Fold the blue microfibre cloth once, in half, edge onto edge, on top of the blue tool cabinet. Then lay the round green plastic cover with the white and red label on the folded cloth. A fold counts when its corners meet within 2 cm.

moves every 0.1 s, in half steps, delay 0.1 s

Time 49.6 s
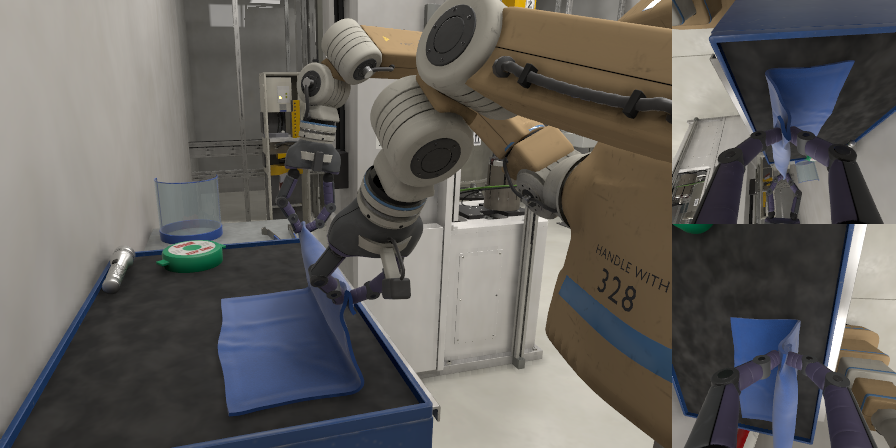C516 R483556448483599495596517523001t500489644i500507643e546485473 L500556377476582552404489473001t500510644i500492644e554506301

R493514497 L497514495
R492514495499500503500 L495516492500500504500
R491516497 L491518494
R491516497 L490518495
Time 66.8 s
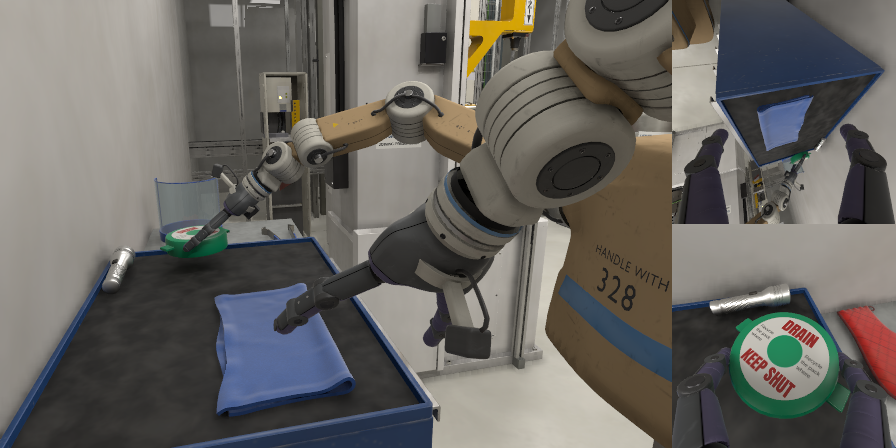C516 R427570487423564501501500600116t500433647i500566647e537507485 L503551347460578548409472469126t500574646i500426646e563505269

R538478444500490500500e522484512
R539480442499490498500
R539484439499488498500
R539486439500488500500
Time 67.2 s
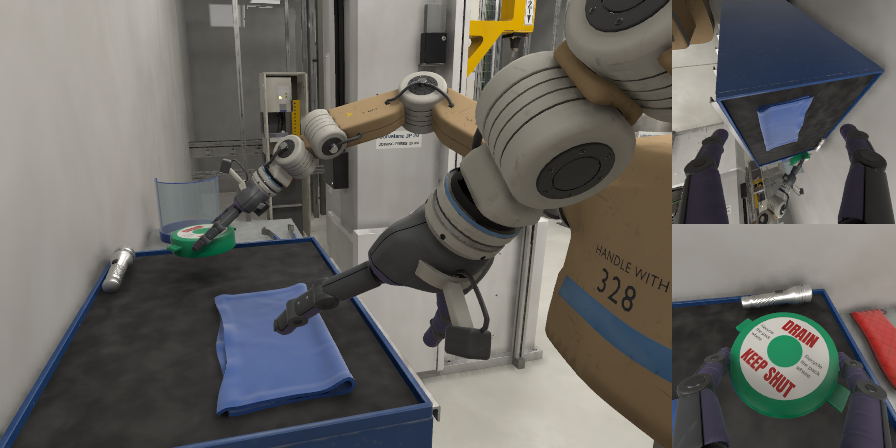C516 R434567477423564496495500600116t500433647i500566647e541504487 L503551347460578548409472469126t500574646i500426646e563505269

R541490438500488500500
R540492441500488500500
R540494441499488498500
R540496441499486498500
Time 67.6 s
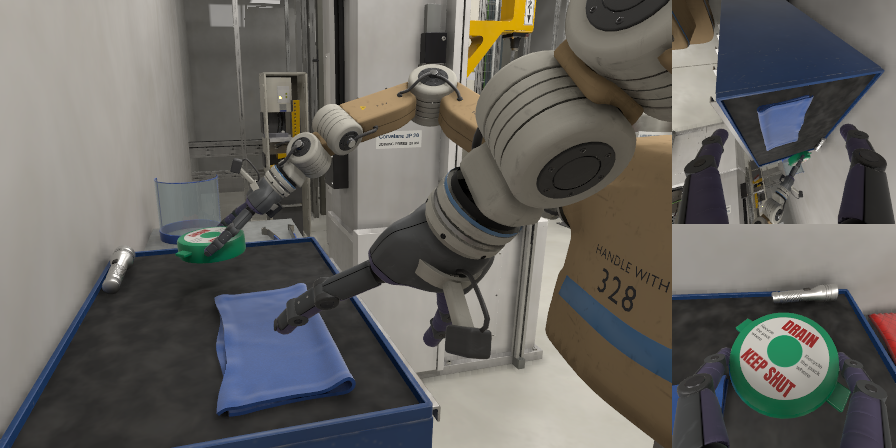C516 R442565463424564489486500599116t500433647i500566647e546500489 L503551347460578548409472469126t500574646i500426646e563505270

R539496439500486500500
R540498441500486500500
R540498441500488500500e500498500
R537498440500488500500
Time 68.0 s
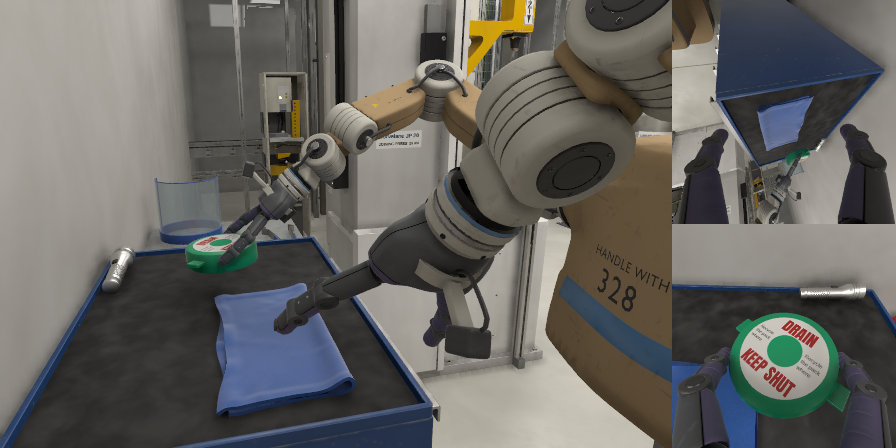C516 R450565451426564482477500597116t500433647i500566647e548499489 L503551347460578548409472469126t500574646i500426646e563505270

R536498438500488500500
R538496437500486500500
R540494436500486500500
R541494438499488498500
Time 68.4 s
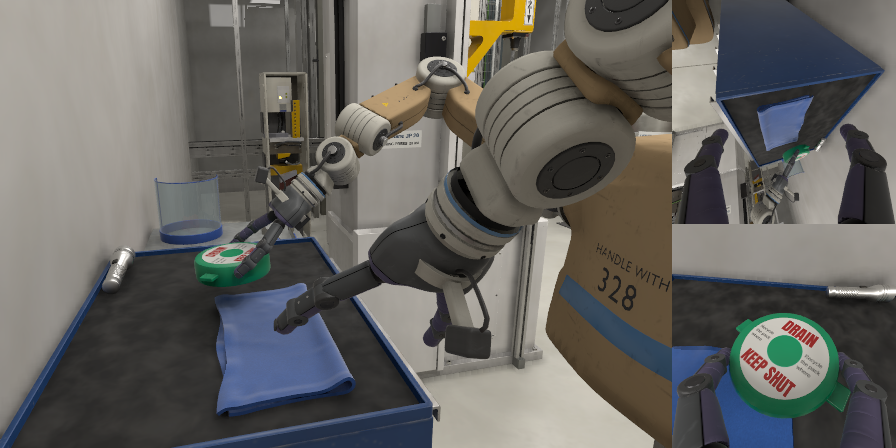C516 R456566440427564477469500595116t500433647i500566647e548497488 L503551347460578548409472469126t500574646i500426646e563505270

R541494438499488498500
R539496439500488500500
R537500443500488500500
R534506449500490500500
